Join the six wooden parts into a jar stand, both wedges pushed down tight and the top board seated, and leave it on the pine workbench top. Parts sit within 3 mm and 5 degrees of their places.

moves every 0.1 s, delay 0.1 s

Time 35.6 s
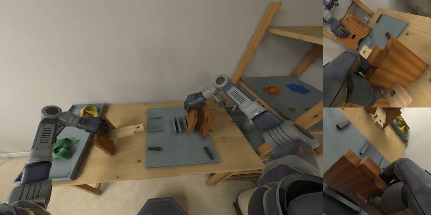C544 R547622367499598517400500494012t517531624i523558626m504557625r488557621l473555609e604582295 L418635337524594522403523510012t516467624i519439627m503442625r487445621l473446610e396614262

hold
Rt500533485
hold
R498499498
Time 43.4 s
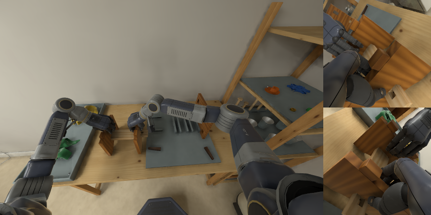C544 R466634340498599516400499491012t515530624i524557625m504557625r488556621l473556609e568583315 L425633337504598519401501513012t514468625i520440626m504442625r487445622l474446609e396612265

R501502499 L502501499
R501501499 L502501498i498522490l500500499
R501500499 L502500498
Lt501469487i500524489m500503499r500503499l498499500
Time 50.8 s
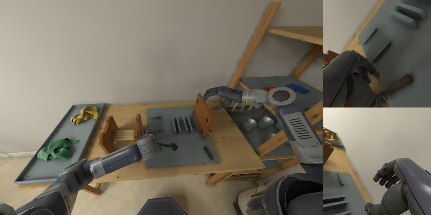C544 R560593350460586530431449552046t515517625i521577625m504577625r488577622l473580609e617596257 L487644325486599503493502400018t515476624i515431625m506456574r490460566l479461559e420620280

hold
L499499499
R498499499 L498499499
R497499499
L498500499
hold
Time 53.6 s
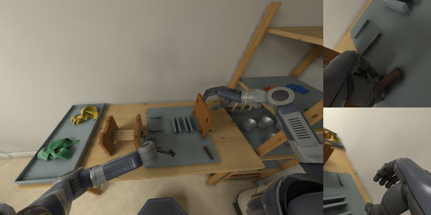C544 R560593350459586530431449551046t515517625i521577625m504577625r488577622l473580609e617596258 L486657325486599504493503400006t514470625i516442625m506456574r490460566l479461559e416623274

L499493500t501497499i500502499
L499488500t501494498i501507497m500500499r500500499
L498485499t501488496i502512495m500500497r500500497l500500497
L498483499t502485495i503514494l501500497
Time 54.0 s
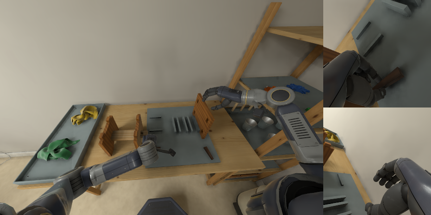C544 R560593350459586530431449551046t515517625i521577625m504577625r488577622l473580609e617596257 L486655325486599504493503400003t514468624i516443625m506456574r490460566l479461559e417623274

L500483499i502514495m500500497r500500497
L500489499m500500497r500500497l501499498
Lt502486496m500500497l501500498
Lm500500497r500500497l500500498
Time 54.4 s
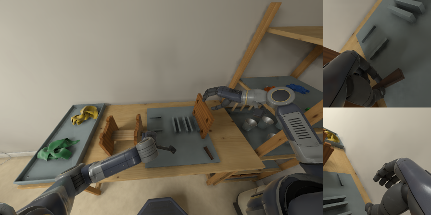C544 R560593350459586530431449551046t515517625i521577625m504577625r488577622l473580609e617596257 L486648325486599504493503400002t514467624i516444625m507456570r490460562l479460556e418622277

Lm500500497r500500497l500500498
hold
Rt500497500i499504501m500496498r500499499 Lm500500497r500499497l500499498
Rt500488501i498514501m501480487r500486494l501494500
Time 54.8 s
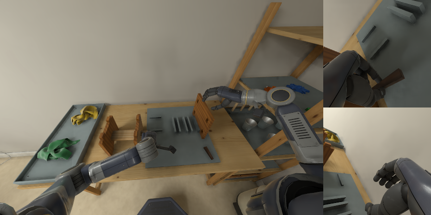C544 R560593350459586530431449551046t515516625i521577625m504577625r488577622l473580609e617596257 L486648325485599504493503400002t514467624i516444625m507456567r490460559l479460553e418622277

Rt500479500i496522500m501472472r501470478l504474492 Lm500500497l500499498
Rt500476498i495522497m502473458r502467459l507460471
Rt500483497i498514497m500487465r502480456l505469456 Lm500499498r500499499l500499499
Ri497507498m501496480r501493469l501488463
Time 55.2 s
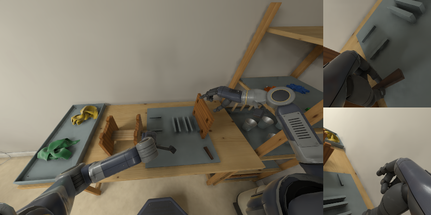C544 R560593350459586530431449551062t515497625i518599626m505548596r489547598l477551599e617596257 L486648325485599504493503400002t514467624i516444625m507456564r490459557l478459551e418622277

Rm501500492l500499480
Ri499500500 Lr499498499
Rr500500498l501500497
hold
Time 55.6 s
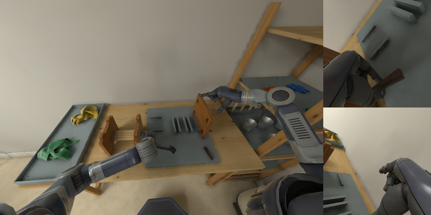C544 R560593350459586530431449551071t515488623i515605624m506544574r490540566l479539560e617596257 L486648325485599504493503400003t514467624i516444625m507455563r490457556l478458551e418622277

hold
R495500495498500502500t500504501i500498500 L503494500498503496500
R491501492496499504500t500517502i500490502 L508489502495506492500e496496503
R489502490496499504500t500518502i500488502 L509487502494507490500e496495504
R488503490495500504500t500514501i500485501 L510486502493508489500
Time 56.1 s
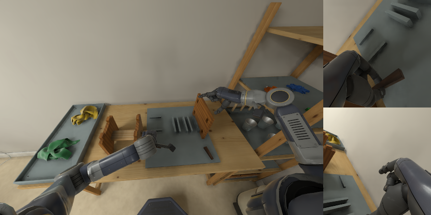C544 R557593348456586527432449553058t515498624i515599625m506544574r490540566l479539560e617597256 L489645325493600500487499401003t514467624i516444625m507455563r490457556l478458551e416621278

R488504489494500505500t500511500i500488500 L511484503492508488500
R487504488494499506500t500513500i500490500 L513484503492508487500
R486504487494499507500t500512500i500489500 L513485503492509487500
R485504487494499507500t501510500i500489500 L513484503492509487500
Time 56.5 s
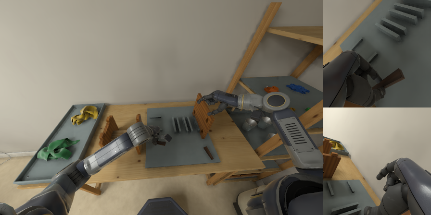C544 R553595344450584520436448556037t515512625i515585626m506544574r490540566l479539560e616600255 L494640326509599489476491403003t514467624i516444625m507455563r490457556l478458551e416620279

R486504487494499506500t501501500i500489500 L513484503492508487500
R486504487494499506500t500502500i500494500e498505495 L513485503492508487500
R486504487494499506500t500501499i500496499 L513486504492509487500
R486503488494499506500t500514497i501487497m500500498r500500498l500500498 L513486504492509487500
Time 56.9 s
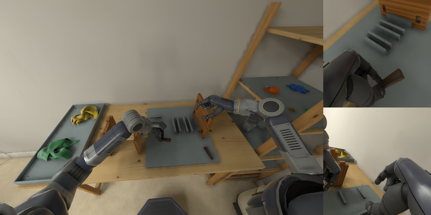C544 R546597338441580512440447561024t515519625i515572626m506544574r490540566l479539560e614603252 L501632327525593474461485409003t514467624i516444625m507455563r490457556l478458551e417618282

R486504488494499506500t500502499i500496499m500499500r500501500l500500499 L513486504492508487500
R486504488494499506500t501509498i501491498m500500499r500500499l500500498 L513486504492508487500
R486504489494499506500t500495501i499507501m500500501r500500501l500500501 L513486504492508487500
R488504490495500505500 L512486504492507487500
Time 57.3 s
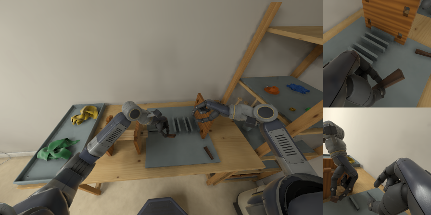C544 R539598332433574502445448565010t516528623i516563624m506543573r490540565l479539558e611608250 L509625329539581456444483419003t514467624i516444625m507455563r490457556l478458551e420616286

R490503491496500504500 L512487503492507488500
R491502492497499504500 L512488503493507488500e508494509
R492502492497499503500 L511489503493506489500
R492503492497499503500 L509490503494506491500
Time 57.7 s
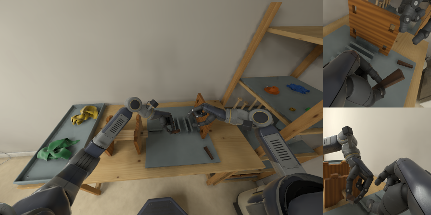C544 R535600329428569498448448568019t515523624i515571625m506544574r490540566l478539560e609611248 L514620330546569444433485427003t514467624i516444625m507455563r490457556l478458551e423614289

R493502494497500503500 L507493501495505492500
R495501495498500502500 L504495500496503494500
R497500496499500501500
hold
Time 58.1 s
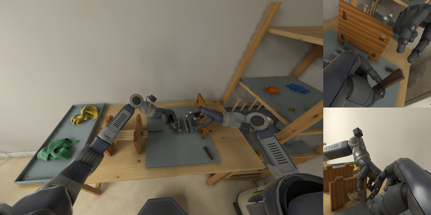C544 R532601327425566495450449570019t515523624i515571625m506544574r490540566l478539560e607613246 L518616331549557435426487434003t514467624i516444625m507455563r490457556l478458551e427613291

hold
hold
hold
R492504498500500498500e503497502
R484509497500501497500e502498503 L500499499
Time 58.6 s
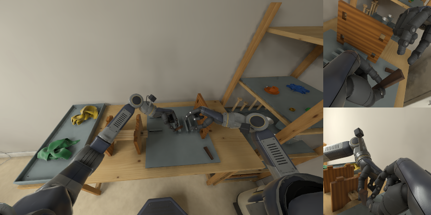C544 R532601327425566495450449570019t515523624i515571625m506544574r490540566l478539560e607613246 L518616331549557435426487433003t514467624i516444625m507455563r490457556l478458551e427614291

R483510497500501497500
R485509497
R488508497
R491507498
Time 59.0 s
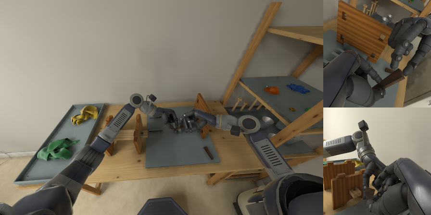C544 R525606326427568495449451571019t515523624i515571625m506544574r490540566l478539560e607614247 L518616331549557435427487433003t514467624i516444625m507455563r490457556l478458551e427613291

R495504499
L499500499
R499500498500500499500
hold
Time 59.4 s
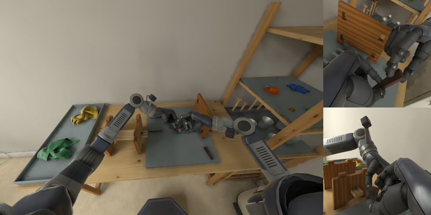C544 R524607326427568495449451571019t515523624i515571625m506544574r490540566l478539560e606614247 L518616331549558435427487433003t514467624i516444625m507455563r490457556l478458551e427613291

R499499499
hold
R501500501500500501500
R502501502
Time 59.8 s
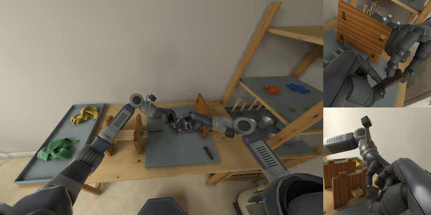C544 R524607326428569495449451571019t515523624i515571625m506544574r490540566l478539560e606614247 L518616331549558435427487433003t514467624i516444625m507455563r490457556l478458551e427613291

hold
R499499499
hold
hold
R498499498500501499500
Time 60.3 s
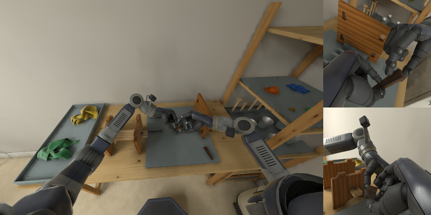C544 R524608327427568495449451571019t515523624i515571625m506544574r490540566l478539560e606614247 L518616331549558435427487433003t514467624i516444625m507455563r490457556l478458551e427613291

R498499498499501499500
R498500497499501499500
R497500497
R498500498500500499500
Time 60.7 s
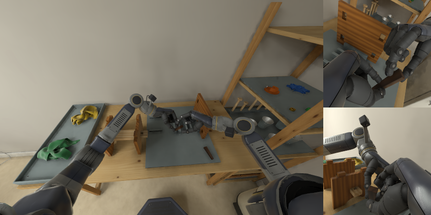C544 R524608326428569495449452572019t515523624i515571625m506544574r490540566l478539560e606614247 L518616331549558435427487433003t514467624i516444625m507455563r490457556l478458551e427613291

hold
hold
Rt500504500i500497500
Lt502486496i503514494
R499499498t500504500i500497500
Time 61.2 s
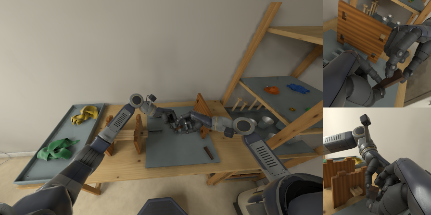C544 R523608326428570495449453572017t515525624i515570625m506544574r490540566l478539560e607614247 L518616331549558435427487433003t514467624i516444625m507455563r490457556l478458551e427613291

Rt500503500i500497500
R499499499t500503500i500497500
Rt500503500i500497500
Rt500503500i500496500
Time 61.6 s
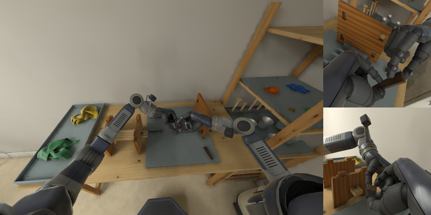C544 R523608326428570495449453572011t515529624i515566625m506544574r490540566l478539560e607614247 L518616331549558435427487433003t513468624i518445625m507455563r490457556l478458551e427613291

Rt500503500
Rt500503500i500496500
Rt499503500i500496500
Rt499503500i500496500
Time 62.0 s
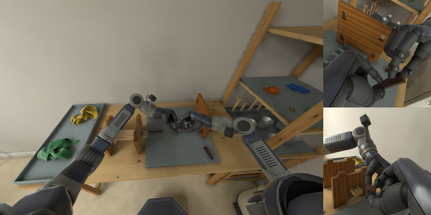C544 R523608326428570495449453572006t516532624i516563625m506544574r490540566l478539560e607614247 L518616331549558435427487433003t513468624i518445625m507455563r490457556l478458551e427613291

Rt499503500i500496500
Rt500503500i500496500
Rt500499500i500499500 Lt504485496i501513495
Rt501505498i501495498m500500499r500500499l501500499
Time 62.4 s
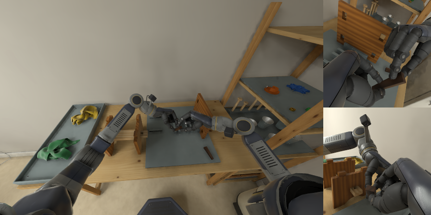C544 R523608326428570495449453572002t515534624i516559626m506544574r490540566l478539560e607614247 L518616331549558435427487433002t513468624i518445625m507455563r490457556l478458551e427613291

Rt502510496i502490496m500500497r500500497l501500497
Rt502514495i502487495
Rm500500497r500500497l501500497
Rm500500497r500500497l501500497
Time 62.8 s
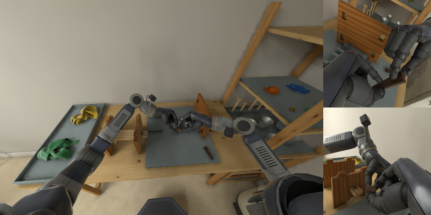C544 R523608326428570495449453572000t515536623i516558625m506544571r490540563l479539557e607614247 L518616331549558435426487433003t513467624i517445625m507455563r490457556l478458551e427613291

Rm500500497
Rm500500497r500500497l500500498
Rm500500497l500500498 Lt505485496
Rt501512497m500500497r500501497
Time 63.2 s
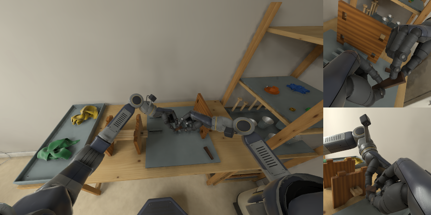C544 R523608326428570495449453572000t515536623i516558625m506544568r490540560l479539554e607614247 L518616331549558435426487433003t513468625i517445625m507455563r490457556l478458551e427613291

hold
Rm500500497l500501499
Lt504489497i501510497
Rt502512496m500501498r499501499l500501499 Lt501496499i500503499
Lt500501500i500499500
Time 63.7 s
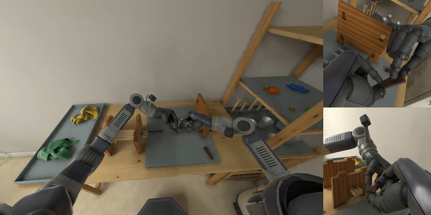C544 R523608326428570495449453572000t515536624i516558625m507544564r490541558l479540552e607614247 L518616331549558435426487433003t514468625i517445625m507455563r490457556l478458551e427613291

Lt500502500i500498500
Rr500501499l500501499 Lt500503500i500497500
Lt501504500i500496500
Lt501510500i499487500m500501505r500502504l500502504
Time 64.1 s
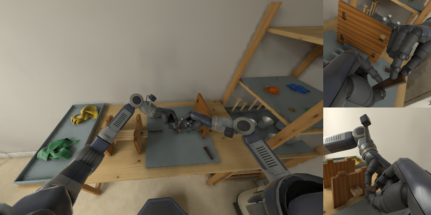C544 R523608326428570495449453572001t515536624i516558625m507545563r490542557l478541551e607614247 L518616331549558435427487433007t513470625i517443625m507455563r490457556l478458551e427613291

Lt501508500i498487500m500501504r500501503l500501503
Lt501505499m500501508r500502507l501502506
Lm500501507r500501504l501500503
Lt501500500r500500504l500500503
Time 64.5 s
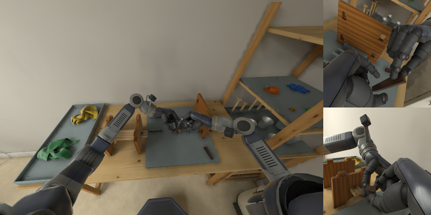C544 R523608326428570495449453572001t515536624i516558625m507545563r490542556l478541551e607614247 L518616331549558435427487433021t514479624i515429625m507456569r490459561l478460556e427613291

Lm499500503r500500502l500500502
Lr500500502
Lr500500502
L499498499r500500502l501500501
L497495502r500501501
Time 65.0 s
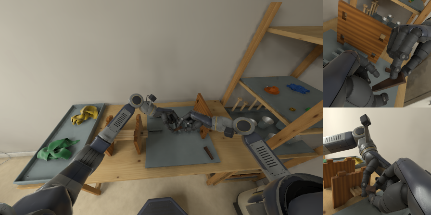C544 R523608326428570495449453572001t515536624i516558625m507545563r490542556l478541551e607614247 L518616331549558435427487433021t515479625i515428625m506457574r490459565l479460559e427613291

L493491506
L490489510
L489489512
L489488512
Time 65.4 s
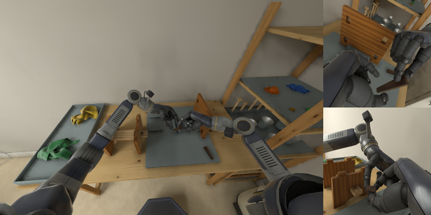C544 R523608326428570495449453572001t515536624i516558625m507545563r490542556l478541551e607614247 L514611336549558435427487433021t515479625i515428625m506457574r490460566l479460559e427610294

L490488511
L494492506
hold
hold
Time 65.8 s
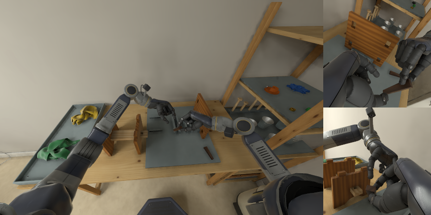C544 R523608326428570495449453572001t515536624i516558625m507545563r490542556l478541551e607614247 L512608339549558435427487433021t515479625i515428625m506457574r490460566l479460559e426607296

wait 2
R492502502496504499500 L485496499505499501500
R484504506492508498500e509488513 L470492498511498502500
R479505507489510498500e511484520 L461490499514497502500
R477506509488511498500e509484525 L458491499514497503500
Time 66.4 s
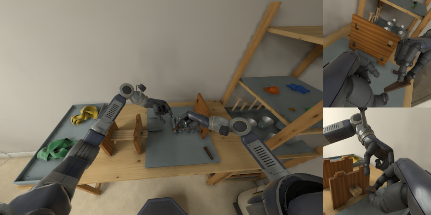C544 R519609328429570494454460579001t515536624i516558625m507545563r490542556l478541551e610609252 L503606339549565443428493431021t515479625i515428625m506457574r490460566l479460559e419609292

R477506509488511498500e506484530 L457491498515497503500
R478505509487512498500e501486532 L456491496516498503500
R477505509487512498500e494492534 L455491496516498504500
R477505509487512498500e488499534 L455491497516497503500
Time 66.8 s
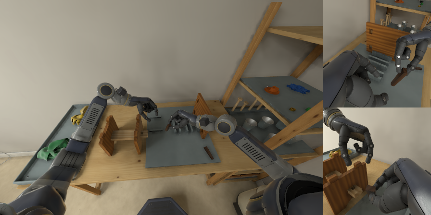C544 R510612332430571492466476591001t515536624i516558625m507545563r490542556l478541551e612604262 L487604340549577460431506428021t515479625i515428625m506457574r490460566l479460559e412610286

R477506510487513498500e483504534 L455491497516497503500
R476507510488513498500e479505534 L456490497516497504500
R476507510487512498500 L456490497516497504500
R477506510487512498500 L456491498516497503500e487504479
